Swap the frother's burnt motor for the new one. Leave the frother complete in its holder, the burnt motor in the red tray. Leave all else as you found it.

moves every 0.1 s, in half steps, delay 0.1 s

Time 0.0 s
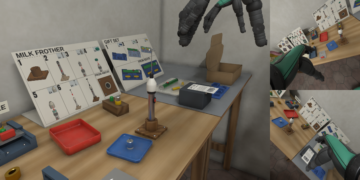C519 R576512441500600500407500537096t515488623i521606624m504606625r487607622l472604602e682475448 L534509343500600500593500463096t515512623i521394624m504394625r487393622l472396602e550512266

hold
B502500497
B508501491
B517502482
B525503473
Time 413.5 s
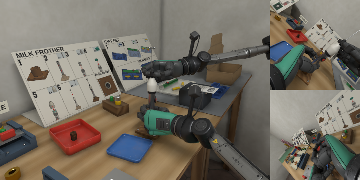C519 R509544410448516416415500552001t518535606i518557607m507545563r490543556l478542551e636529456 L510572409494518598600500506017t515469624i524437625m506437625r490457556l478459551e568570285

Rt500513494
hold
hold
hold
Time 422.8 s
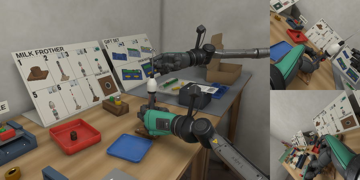C519 R520540427448516416415500553021t517521607i517572607m506543574r490540566l478539560e650534454 L510572409494517598600500506017t515469624i524437625m506437625r490457556l478459551e568570285

R531488554
R528488548
R524490539
R519490531
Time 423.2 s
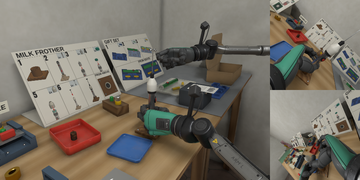C519 R526537438448516416415500552021t517521607i517572607m506543574r490540566l478539560e655533454 L510572409494517598600500506017t515469624i524437625m506437625r490457556l478459551e568570286

R515494522
R510496515
hold
hold
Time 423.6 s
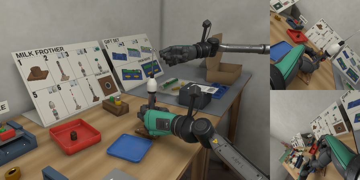C519 R530536443448516416415500552021t517521607i517572607m506543574r490540566l478539560e658532454 L510572409494517598600500506017t515469624i524437625m506437625r490457556l478459551e568570286

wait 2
Lt501485495i499507498m500508496
Lt500495499i500502500m500503499
Lt500501500i500499500m500499500
Lt500501500i500499500m500499500
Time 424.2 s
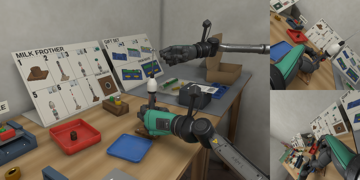C519 R530536443448516416415500552021t517521607i517572607m506543574r490540566l478539560e658532454 L510572409494517598600500506018t515470625i524437625m506437625r490457556l478459551e568570286

Lt500501500i500498500m500498500
Lt500502500i500498500m500498500
L500500500t500506500i500494500m500494500r500501501l500501501
Lt500511500i500489500m500489500r500500503l501503503
Lt500515500i500484501m500485500r500502506l500501504
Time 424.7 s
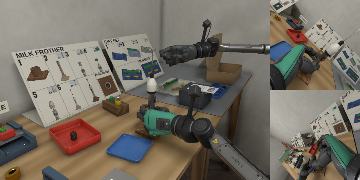C519 R530536443448516416415500552021t517521607i517572607m506543574r490540566l478539560e658532454 L510572409494517598600500506025t515473625i524433625m506433626r490457556l478459551e568570286

Lm500488500r500501504l501501503
Li500493500r500503504l500499504
Lr500502504l501500504
hold
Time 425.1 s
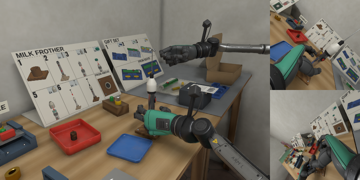C519 R530536443448516416415500552021t517521607i517572607m506543574r490540566l478539560e658532454 L510572409494517598600500506054t514487625i524418626m506419626r490459562l478461555e568570286

Ll501501502
Lr500499501l500500501
Lr500499501l500500501
Ll500500501
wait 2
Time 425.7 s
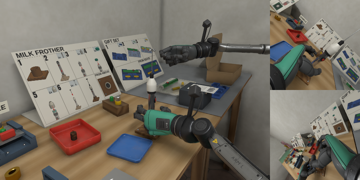C519 R530536443448516416415500552021t517521607i517572607m506543574r490540566l478539560e658532454 L510572409494517598600500506055t514488625i524418625m506418626r490460566l479461560e568570286

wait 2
L500498496
L501498494
L501498489
L502496485
L501492478
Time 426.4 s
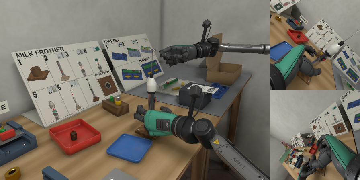C519 R530536443448516416415500552021t517521607i517572607m506543574r490540566l478539560e658532454 L510572408494518598600500506055t514488625i524418625m506418626r490460566l479461560e569570284

L502490471
L502486464
L501480457
L500474452
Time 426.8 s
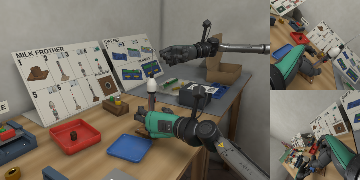C519 R530536443448516416415500552021t517521607i517572607m506543574r490540566l478539560e658532454 L510570402494518598600500506055t514488625i524418625m506418626r490460566l479461560e569568279

L502468448e489476446
L503460446e487472442
L505456446e488468440
L504452445e489462441
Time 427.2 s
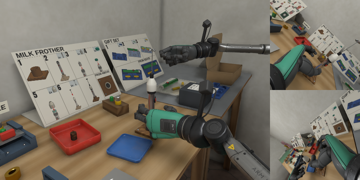C519 R530536443448516416415500552021t517521607i517572607m506543574r490540566l478539560e658532454 L511563391494518598600500506055t514488625i524418625m506418626r490460566l479461560e567564268

L504448445e489458441
L504450447e492456445
L504458452e496458450
L501464457e499462456
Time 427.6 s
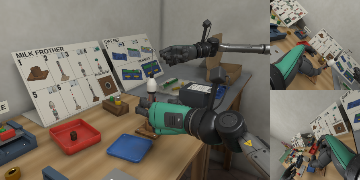C519 R530536443448516416415500552021t517521607i517572607m506543574r490540566l478539560e658532454 L512553380494518598600500506055t514488625i524418625m506418626r490460566l479461560e565555256

L501470462e503466463
L501478473e503474474
L500486484
L499492493
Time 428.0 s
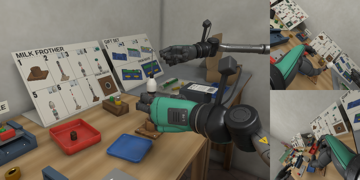C519 R530536443448516416415500552021t517521607i517572607m506543574r490540566l478539560e658532454 L512547373494518598600500506055t514488625i524418625m506418626r490460566l479461560e565548248

hold
hold
hold
hold
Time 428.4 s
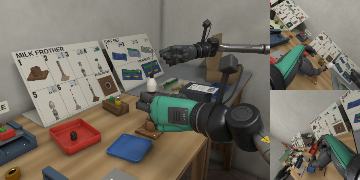C519 R530536443448516416415500552021t517521607i517572607m506543574r490540566l478539560e658532454 L512547373494518598600500506055t514488625i524418625m506418626r490460566l479461560e565547247

hold
hold
hold
hold
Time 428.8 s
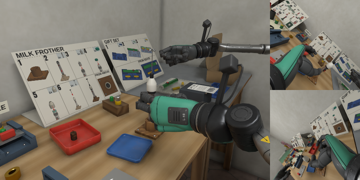C519 R530536443448516416415500552021t517521607i517572607m506543574r490540566l478539560e658532454 L512547373494517598600500506055t514488625i524418625m506418626r490460566l479461560e565547247

done
